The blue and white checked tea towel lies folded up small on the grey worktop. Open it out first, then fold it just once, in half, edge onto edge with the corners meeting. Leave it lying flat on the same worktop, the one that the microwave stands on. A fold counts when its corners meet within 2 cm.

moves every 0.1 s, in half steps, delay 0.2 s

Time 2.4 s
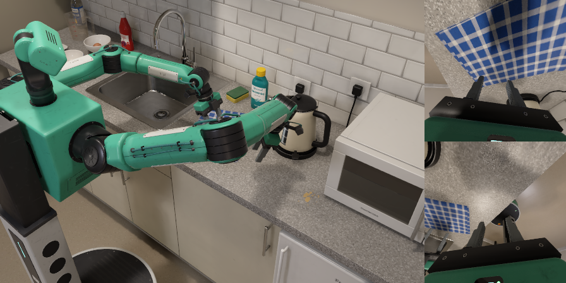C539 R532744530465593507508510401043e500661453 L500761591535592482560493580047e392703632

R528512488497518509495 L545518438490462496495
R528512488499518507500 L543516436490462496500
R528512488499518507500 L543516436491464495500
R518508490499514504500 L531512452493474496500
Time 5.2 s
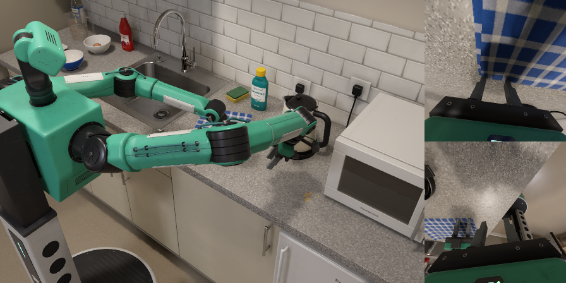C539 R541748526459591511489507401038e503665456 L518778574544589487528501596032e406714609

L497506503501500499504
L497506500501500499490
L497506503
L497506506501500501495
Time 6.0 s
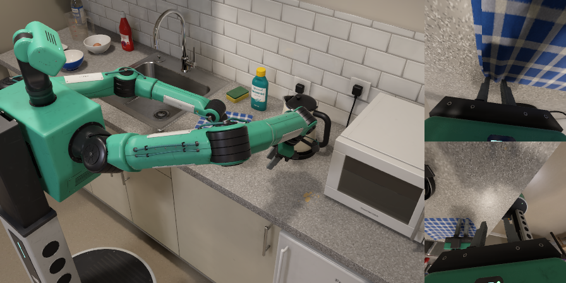C539 R541748526459591511489507401038e503665456 L518778575544589487527501596018e406714609

L499506510
L497506509503500500494
L499506510503500500494
L499506510500500500495
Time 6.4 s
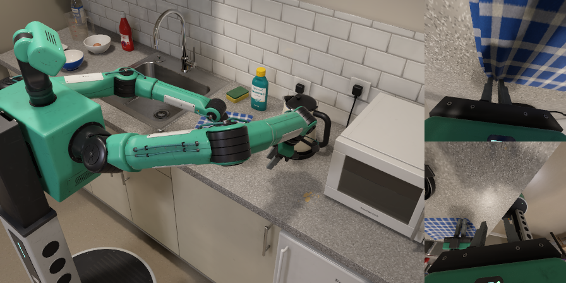C539 R541748526459591511489507401038e503665456 L519778576544589487527500596004e406714609

L499506507
L499506507
hold
hold
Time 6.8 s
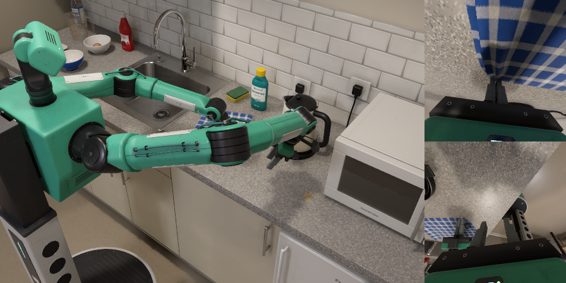C539 R541748526459591511489507401038e503665456 L519778577544589487528501596002e406715610

hold
R493500510 L491466516
R487502523 L483426527
R480504536 L477400533503502500500
R476504546 L471400533504506504500
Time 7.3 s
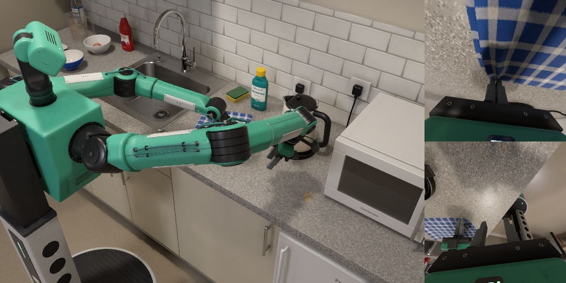C539 R540748527459591511489507401038e503665457 L518774579544589487527500596002e405710614

R474510560 L469404536509516508500
R473518576 L467410538513522509500
R467522587 L465418541513526509500
R463524592 L463424545513526509500
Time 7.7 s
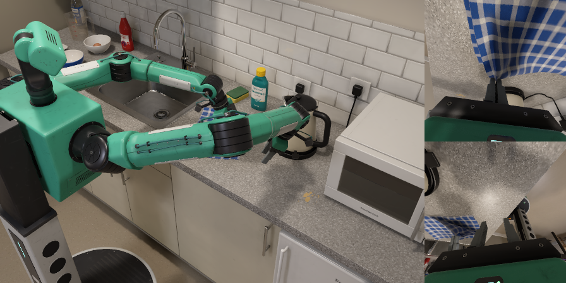C539 R535751541459591511489507401038e505663467 L512751588539592489537496593002e401698620

R459526588499504501500 L461440551515528511500
R455528581499510501500 L461452556514530508500
R452530575496514502500 L465464563513532507500
R449530570494516500500 L468470572513532507500
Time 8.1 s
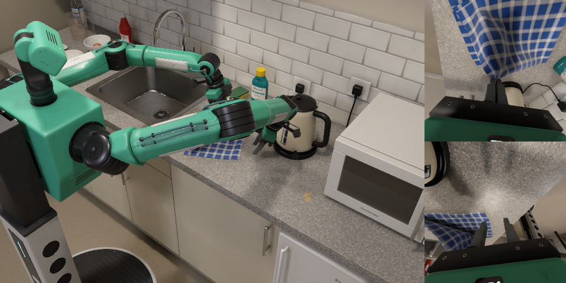C539 R527757559459591511486505401038e507663482 L504738598530595491556490583002e397690625

R447532565494518500500e498500569 L473478582513534507500
R450534557496516502500 L476486581510532507500
R466522534496510502500 L483494550507520504500
L492496517
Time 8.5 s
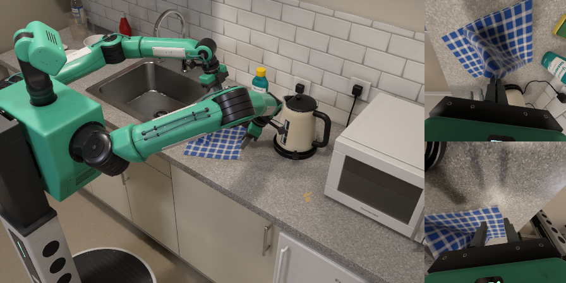C539 R516765573460591511475501403038e506662496 L499734615523597493574487566002e393688629

hold
hold
hold
hold
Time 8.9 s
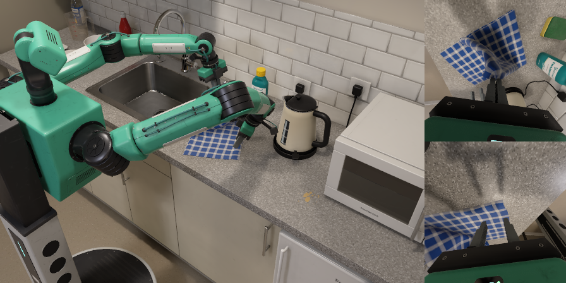C539 R515766574459591511473500404038e506663497 L498733617523597494576487563002e393687630

R496496504 L494498503
R496496504 L493498502
hold
hold
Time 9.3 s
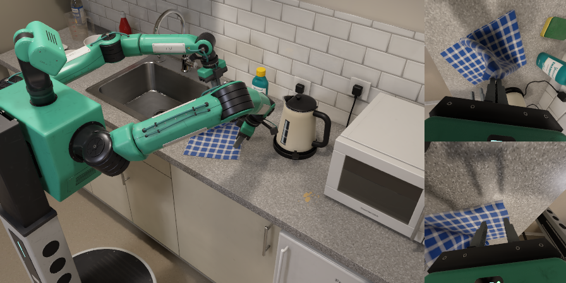C539 R515766575459591511473500404038e506662498 L498733617523597494576487564002e393687630

hold
hold
hold
R499532499500494500500
R500564500500488500500
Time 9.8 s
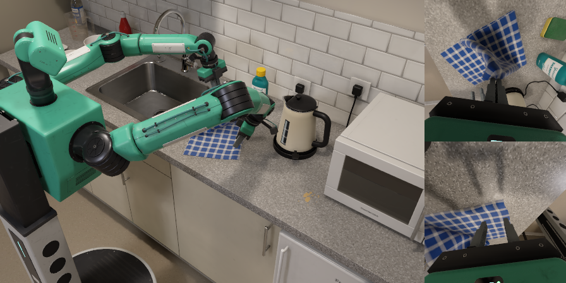C539 R515766575459591511473500404038e506662498 L498733617523597494576487563002e393687630

R500566500500486500500 L497498500
R499544501501490499500
R496528499501494499500
R494518497
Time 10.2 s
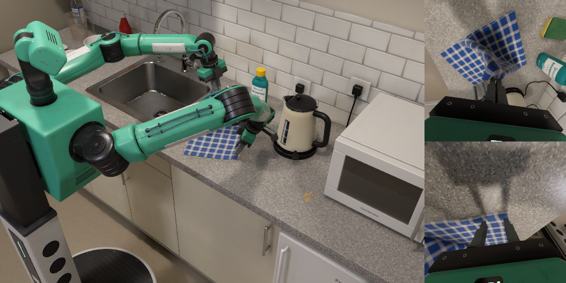C539 R515779575458591508482500402038e508670503 L498733617522597493576487563002e393687630

R496508499
hold
hold
hold
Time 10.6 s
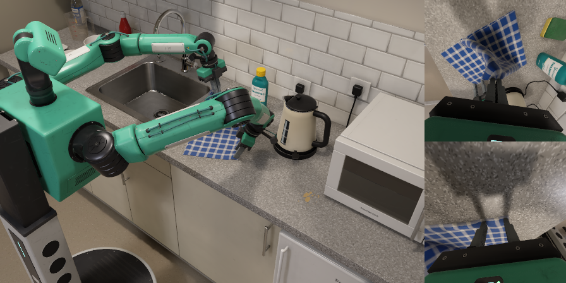C539 R515780575459591507482500402038e508672504 L498733617523597494576486563002e393687630

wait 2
R497504500500500500490
R497504503
R499504507500500500490
R499504510501502499490
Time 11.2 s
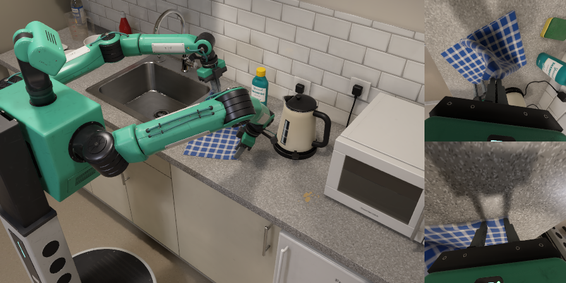C539 R515780575458591507482500402028e508672504 L498733617523597494576486563002e393687630

R499504510501500499490e498504520
R497504509500500500491e497502524
R499504510500500500492e495502526
R499504510500500500495e495504523
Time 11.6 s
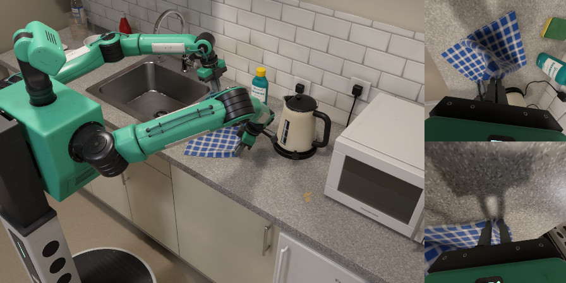C539 R516780577459591507482500402009e508671507 L498733617523597494576486563002e393687630

R499504510e495504523
R499504507e496504519
R497504503
hold
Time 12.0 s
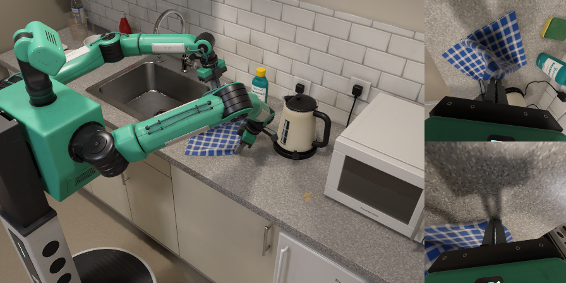C539 R516780579458591507482500402004e507671510 L498733617523597494576486563002e393687630

R497504500501500499490
hold
hold
R497486497500496497500 L491498497503514506500
